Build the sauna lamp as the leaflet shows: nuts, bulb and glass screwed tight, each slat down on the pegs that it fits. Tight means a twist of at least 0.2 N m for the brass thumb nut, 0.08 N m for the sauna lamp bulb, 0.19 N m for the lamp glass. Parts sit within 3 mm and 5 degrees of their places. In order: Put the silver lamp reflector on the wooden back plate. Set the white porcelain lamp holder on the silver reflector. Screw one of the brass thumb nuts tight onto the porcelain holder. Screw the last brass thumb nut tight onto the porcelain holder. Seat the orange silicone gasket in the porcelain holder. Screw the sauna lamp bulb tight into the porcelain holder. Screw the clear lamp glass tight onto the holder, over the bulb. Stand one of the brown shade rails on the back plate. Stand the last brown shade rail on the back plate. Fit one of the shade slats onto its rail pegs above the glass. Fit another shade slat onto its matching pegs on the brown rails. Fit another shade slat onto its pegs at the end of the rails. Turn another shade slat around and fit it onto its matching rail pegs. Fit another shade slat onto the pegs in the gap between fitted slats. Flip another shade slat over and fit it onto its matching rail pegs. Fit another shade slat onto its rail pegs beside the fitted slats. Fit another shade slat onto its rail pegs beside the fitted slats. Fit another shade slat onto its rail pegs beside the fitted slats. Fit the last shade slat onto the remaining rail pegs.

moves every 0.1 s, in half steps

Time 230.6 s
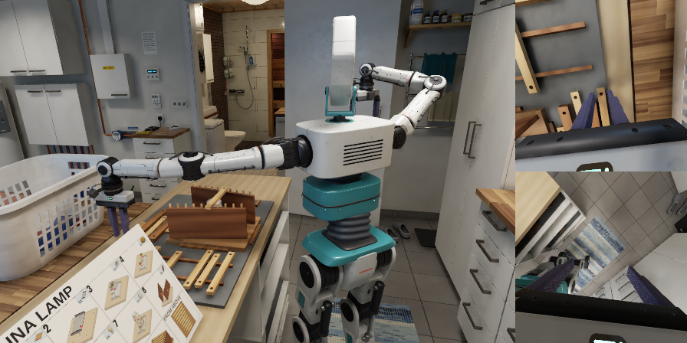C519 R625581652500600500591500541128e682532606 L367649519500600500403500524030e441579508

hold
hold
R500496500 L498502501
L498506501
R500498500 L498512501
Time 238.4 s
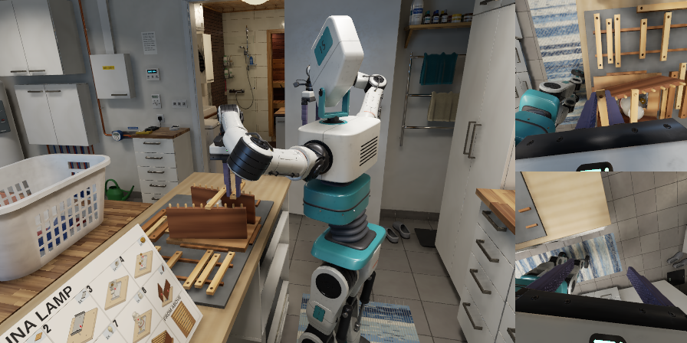C519 R563581660500600500560500580128e634532647 L474604504500600499402501518020e491551432

L491508547503512500500e499430534
L492526545503510500500
L492538535503508500500
L494534518
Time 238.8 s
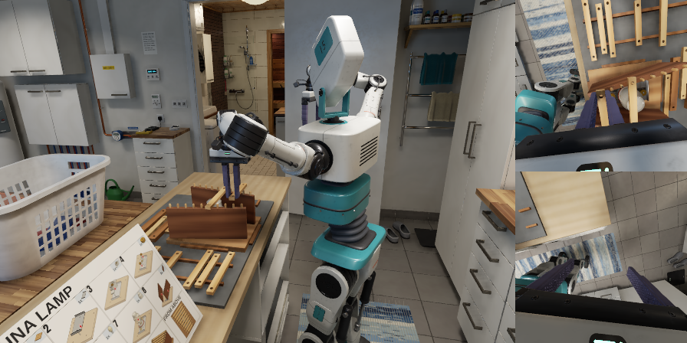C519 R563581660500600500560500580128e635532647 L472611513501600499403501525020e488539440

L499522506
L500510500
hold
L500500500
hold
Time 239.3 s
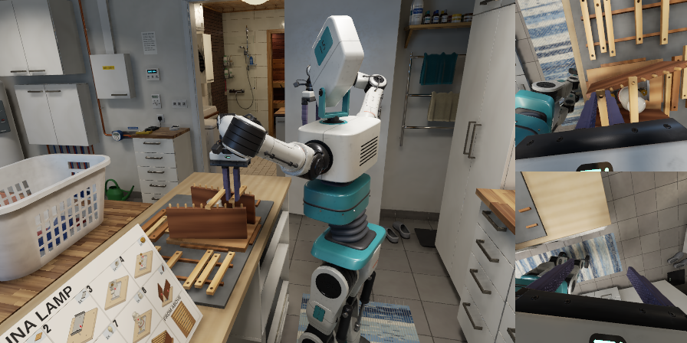C519 R563581660500600500560500580128e635532647 L472613513500600500403500525020e488540440

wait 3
L500502500
L500504500
L500508500
L498512501
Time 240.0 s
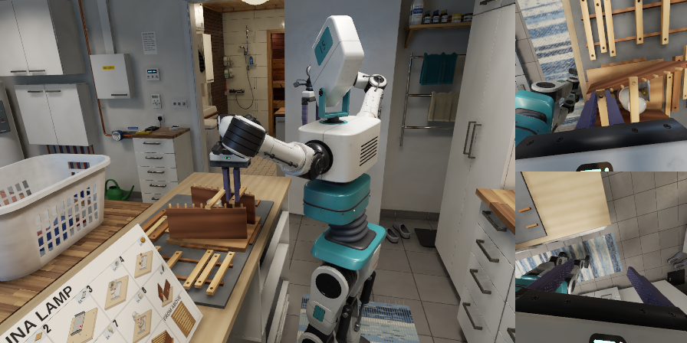C519 R563581660500600500560500580128e635532647 L472614513500600500403500525020e487540440

L498514501
L500516500
L502516499
L500514500
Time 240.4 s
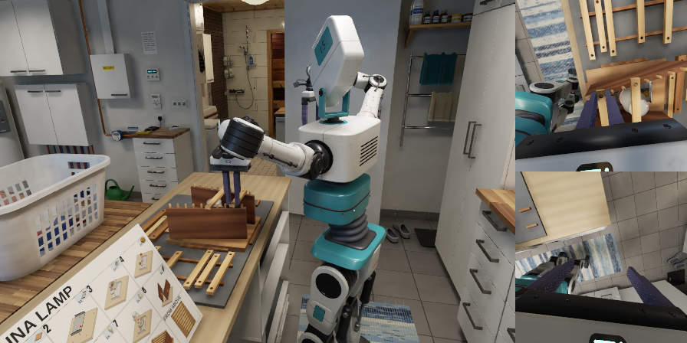C519 R563581660500600500560500580128e635532647 L472617513500600500403500525020e487541440

hold
L500502500498500501500
hold
hold
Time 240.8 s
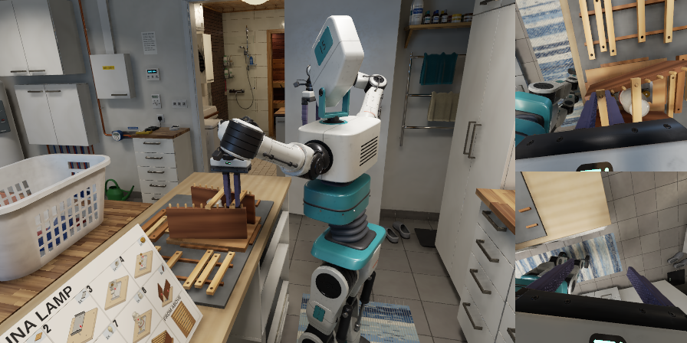C519 R563581660500600500560500580128e635532647 L472618513500600500403500525020e486541440

L500502500500500500514
L500502500500500500504
hold
hold
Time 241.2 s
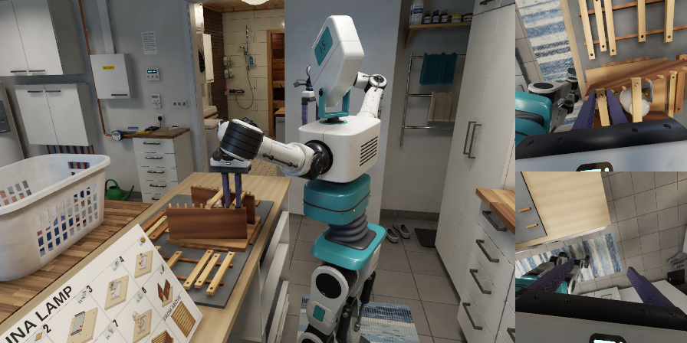C519 R563581660500600500560500580128e635532647 L472618513500600500403500525028e486542440

L499500498498500501500
hold
hold
hold
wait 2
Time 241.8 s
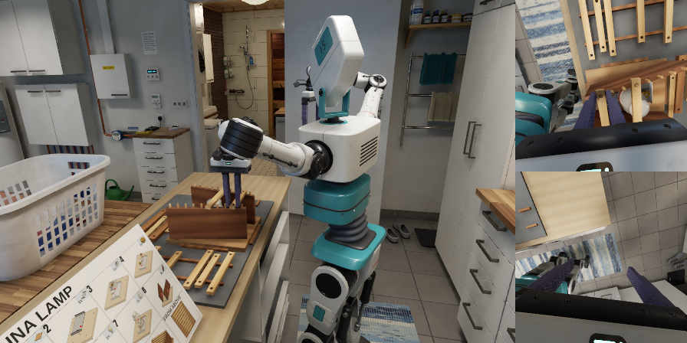C519 R563581660500600500560500580128e635532647 L472618513500600500403500525024e486541440

L500488500
L499476498
L488466491
L475464481500500500505
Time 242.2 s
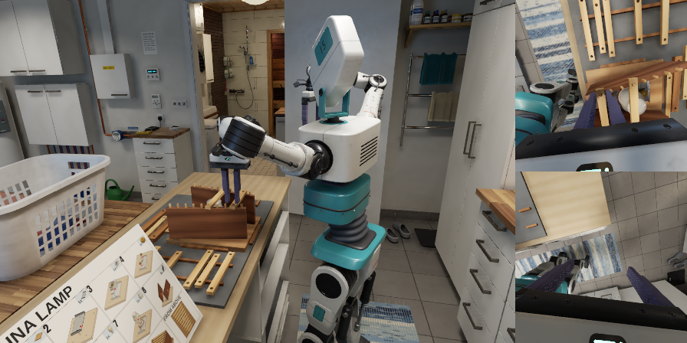C519 R563581660500600500560500580128e635532647 L471613512499600500403499525024e488541439

L458490469
L441522457500500500503
L429542449
L426552444e500550480
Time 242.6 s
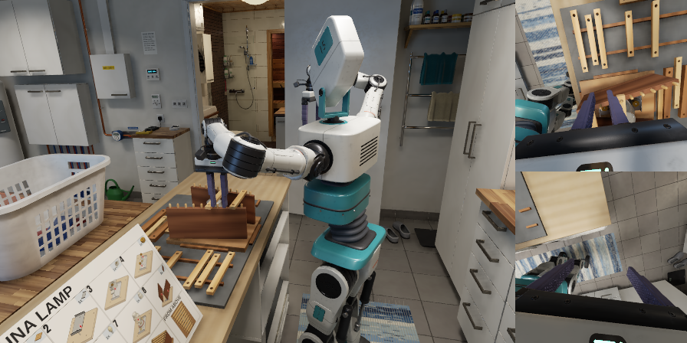C519 R563581660500600500560500580128e635532647 L459616503500600501403500525029e487553433

L424556442e507522487
L422556442497498502503e505508493
L420556440
L420556440498500501504
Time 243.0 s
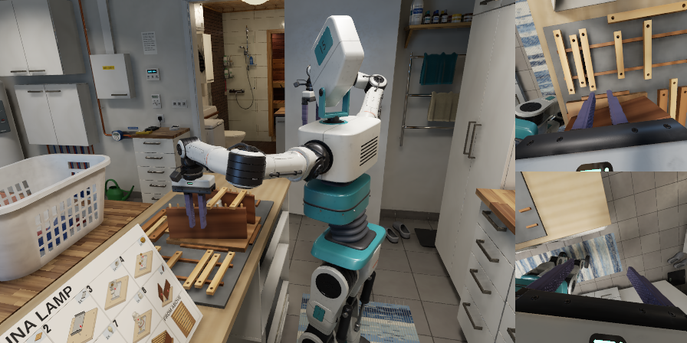C519 R563581660500600500560500580128e635532647 L442628491500600500403500524030e488557432

L422554442
L423554444
L433552451
L446548461
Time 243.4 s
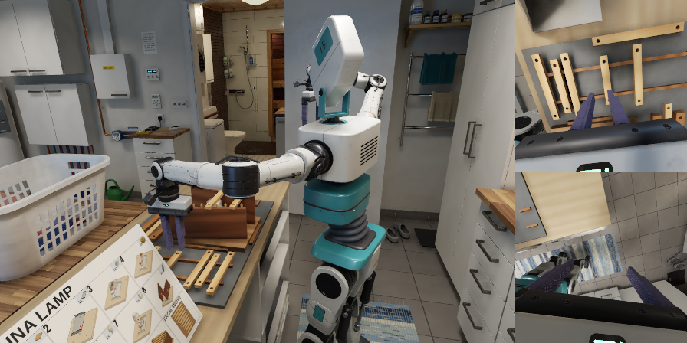C519 R563581660500600500560500580128e635532647 L426640479501600500403501524031e484564433

L466538476
L485528491
L496514498
hold
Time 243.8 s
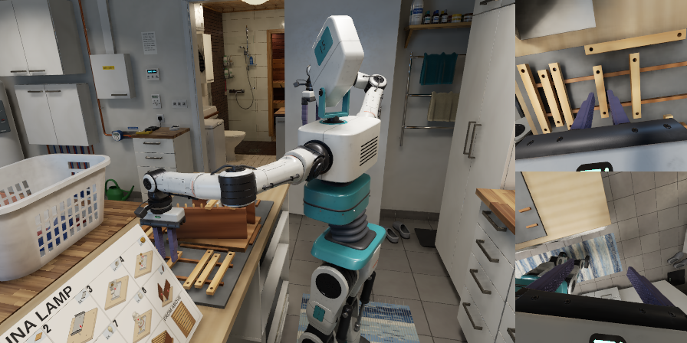C519 R563581660500600500560500580128e635532647 L421646476500600500403500524031e483569433

hold
hold
hold
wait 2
L500504503
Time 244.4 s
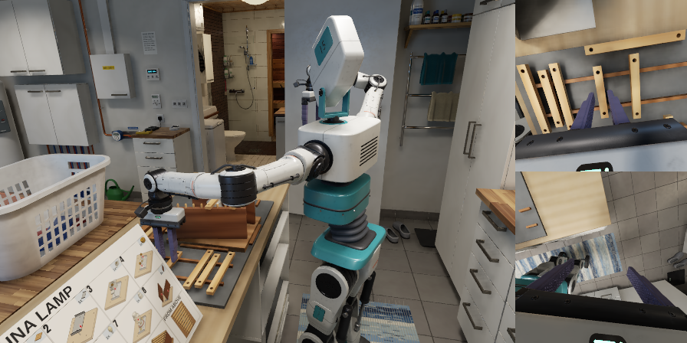C519 R563581660500600500560500580128e635532647 L421646475500600500403500524031e483568433

L500508503
L500512503
L500516500
L500518500
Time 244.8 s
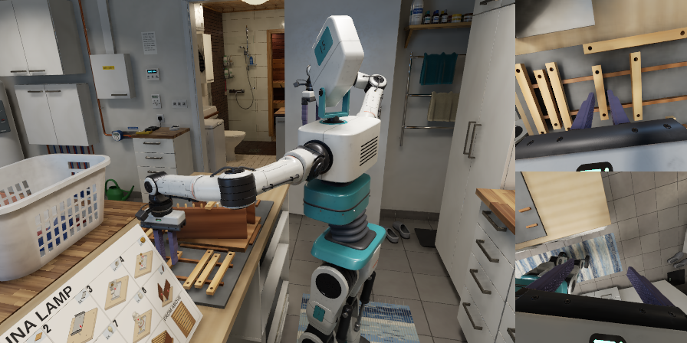C519 R563581660500600500560500580128e635532647 L421649476500600500403500524031e482570433

L500518500
hold
L500504500
L500500500
L500500500500500500478
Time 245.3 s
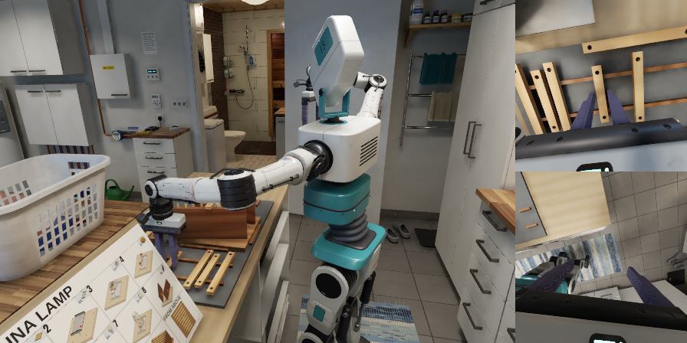C519 R563581660500600500560500580128e635532647 L421651476500600500403500524031e482571434

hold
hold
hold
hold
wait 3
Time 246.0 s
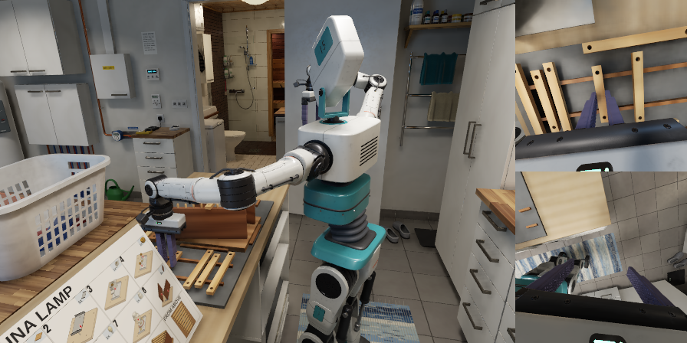C519 R563581660500600500560500580128e635532647 L421651476500600500403500524020e482571434

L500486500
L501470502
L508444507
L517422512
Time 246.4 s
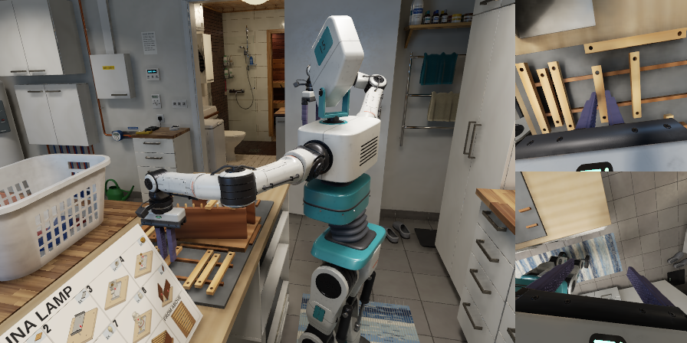C519 R563581660500600500560500580128e635532647 L422644477500600500403500524020e483568433

L531408524
L547406537
L559410546
L566420552
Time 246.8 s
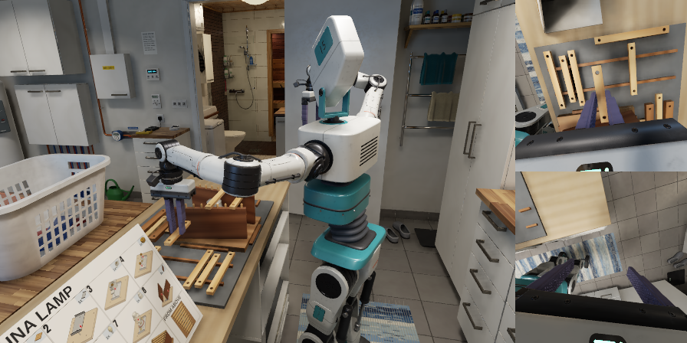C519 R563581660500600500560500580128e635532647 L431624484499600500403499524020e486561432

L573430557e504472505
L581444564e505450509
L586458570e504446515
L588472573
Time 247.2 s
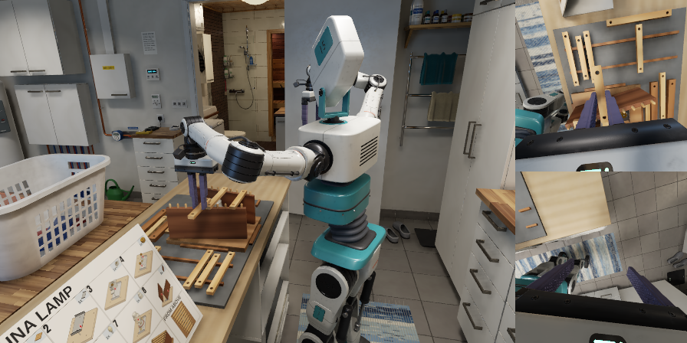C519 R563581660500600500560500580128e634532647 L449610498499600499403499524020e487552434

L589486575
L590496577e496444534
L593500577e495442542
L592502575
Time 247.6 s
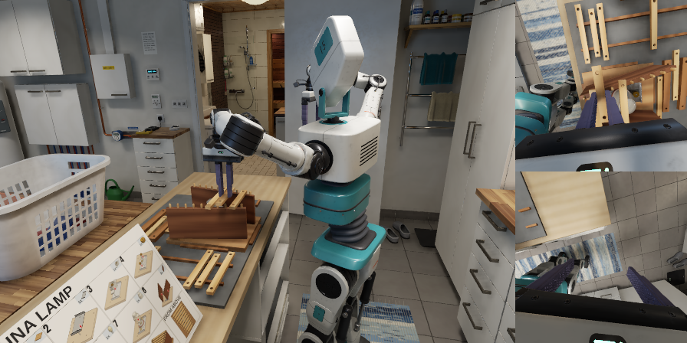C519 R563581660500600500560500580128e634532647 L469609515499600498403499525020e486537443

L580508567
L563514555
L537522532
L515526513
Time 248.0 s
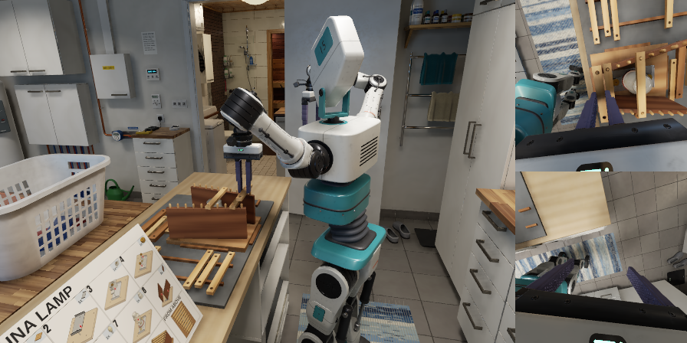C519 R563581660500600500560500580128e634532647 L482611526499600499403499525020e486526454

L504518505
hold
hold
hold
hold
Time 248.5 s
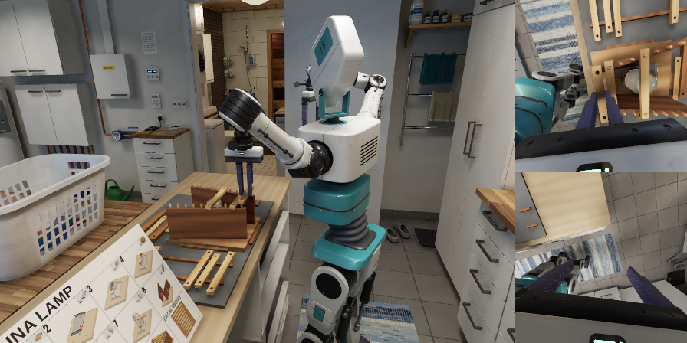C519 R563581660500600500560500580128e635532647 L483614526500600500403500524020e485526454

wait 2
L499500498500502500500
L499502498
L499508498500502500500
L500512500
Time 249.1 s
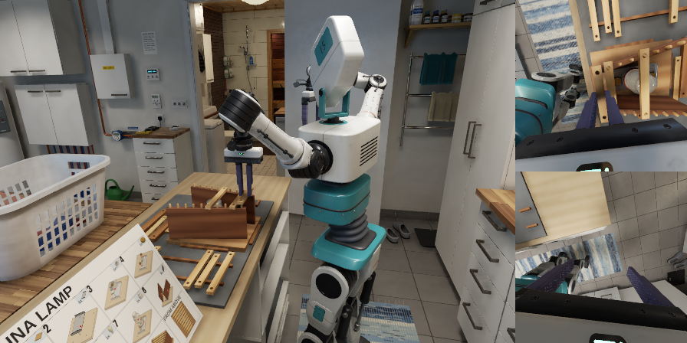C519 R563581660500600500560500580128e635532647 L482614526500600500403500526020e485527454

L501514502
L500514500
hold
hold
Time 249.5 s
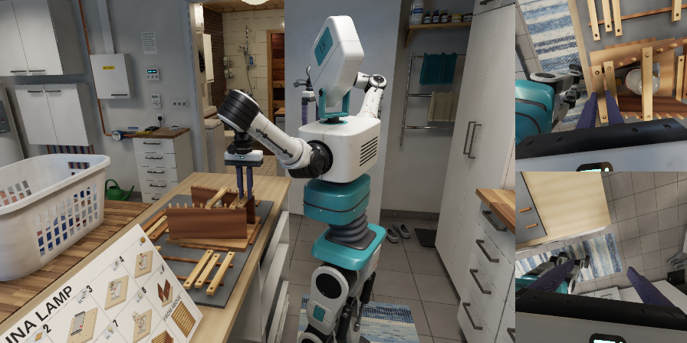C519 R563581660500600500560500580128e635532647 L483617526500600500403500526020e484527455

hold
L500500500500500500514
L500500500500500500508
hold
hold
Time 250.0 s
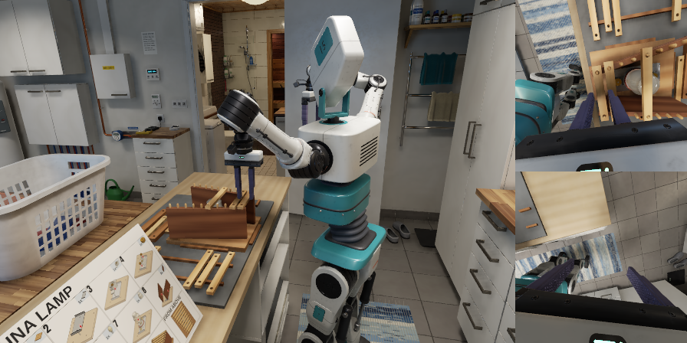C519 R563581660500600500560500580128e634532647 L483617526500600500403500526028e484527455

hold
hold
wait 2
L497488500
L493476495500494500500
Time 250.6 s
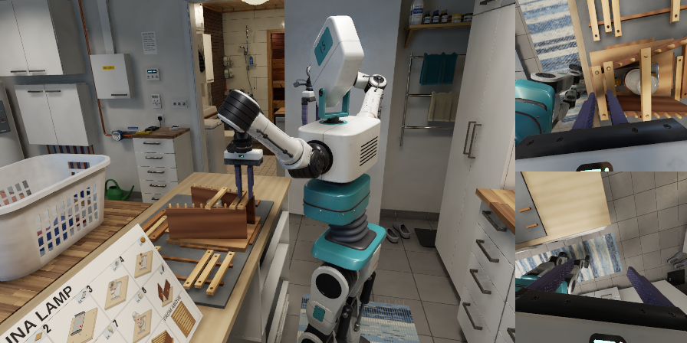C519 R563581660500600500560500580128e635532647 L482615526500600500403500525028e485527454

L487476487500468500500
L481480479500436500500
L472482471500414500500
L468484466500404500500
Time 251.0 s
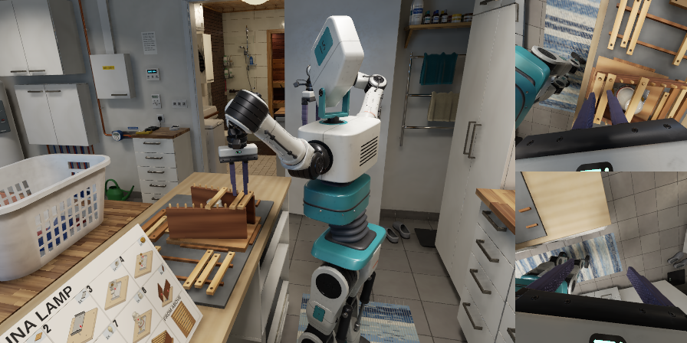C519 R563581660500600500560500580128e634532647 L477611521500600500404500473028e490527449

L467486465500400500500
L467488465498400501500
L468492466498400501500
L471496469498400501500e526482497
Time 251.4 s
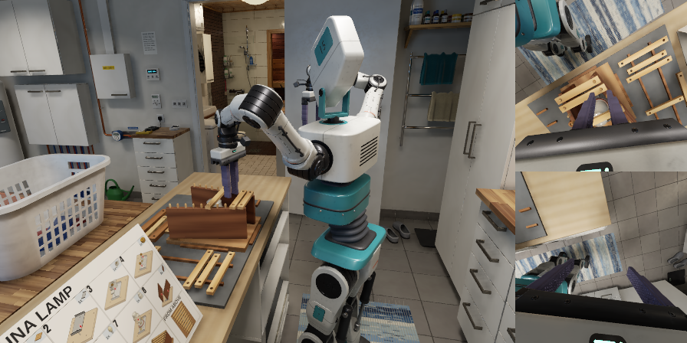C519 R563581660500600500560500580128e635532647 L470608513500600501451501413028e498524445

L471500469498400501500e518490496
L471504469498398501500e508502491
L472510471500398500500e505504493
L468522469500400500500e502504493
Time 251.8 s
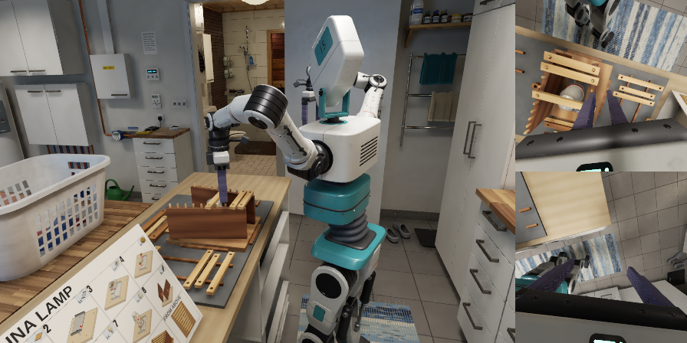C519 R563581660500600500560500580128e635532647 L464610506500600501527501404028e501524444

L461548460498402501500e497500502
L455576452498404501500
L458596456500412500500
L468604466500422500500
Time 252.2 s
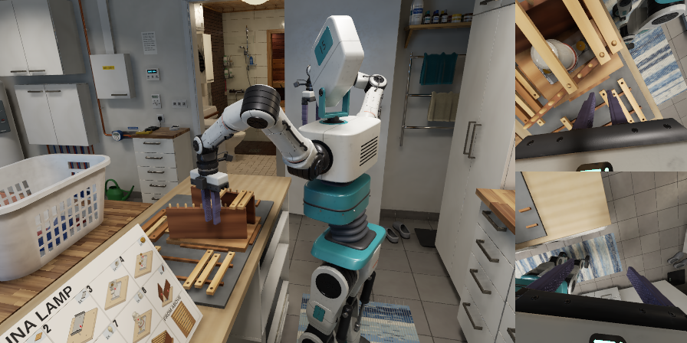C519 R563581660500600500560500580128e635532647 L455628497501600501583500445028e498524446

L476598476498432501500
L481584482498444501500
L489560489500468503500
L496538495
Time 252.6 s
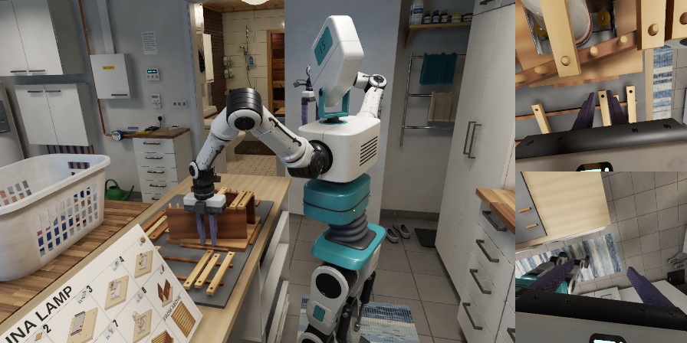C519 R563581660500600500560500580128e635532647 L451645493500600500597500476028e488526451

L500518500
L501504502
hold
L500498500500500500500
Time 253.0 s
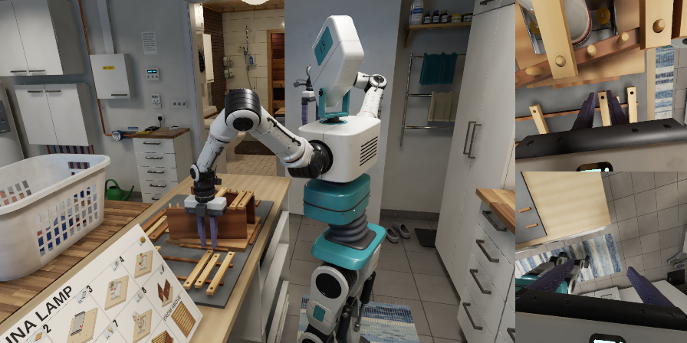C519 R563581660500600500560500580128e635532647 L451646493500600500597500476028e487526452

L500500500
hold
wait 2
L500510500
L500520500
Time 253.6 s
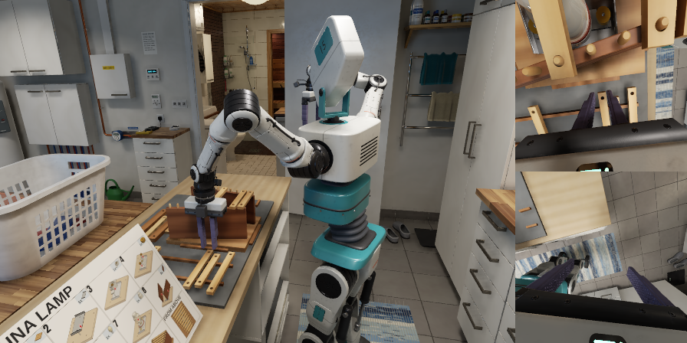C519 R563581660500600500560500580128e635532647 L451648493500600500597500476028e486527452

L499522498
L500520497
L500512500
L500504500
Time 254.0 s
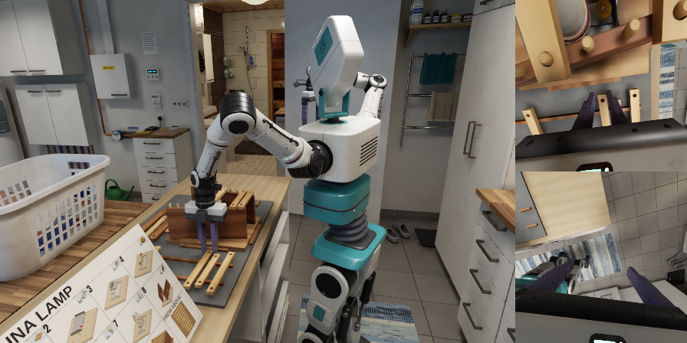C519 R563581660500600500560500580128e635532647 L451651493500600500597500476028e484528453

hold
L500500500500500500482
hold
hold
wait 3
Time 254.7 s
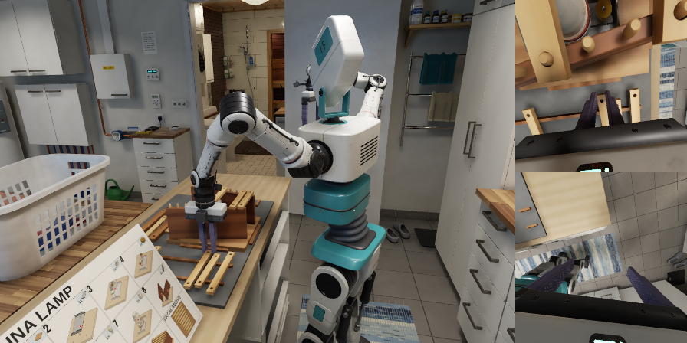C519 R563581660500600500560500580128e635532647 L451651493500600500597500476020e484528453

L496490498
L490482497
L492496499
L494514499
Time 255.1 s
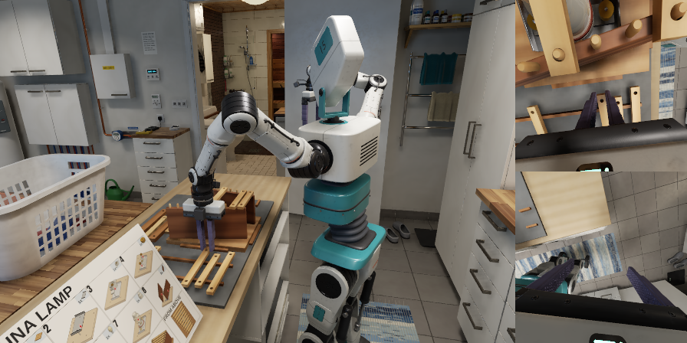C519 R563581660500600500560500580128e635532647 L450649493500600500597500476020e484528453

L497514500
hold
L500500500
hold
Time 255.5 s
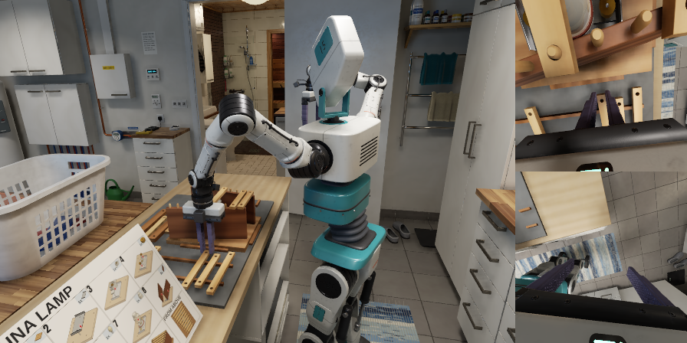C519 R563581660500600500560500580128e635532647 L450651493500600500597500476020e483529453

L500500500500500500515
L500500500500500500507
hold
hold
hold
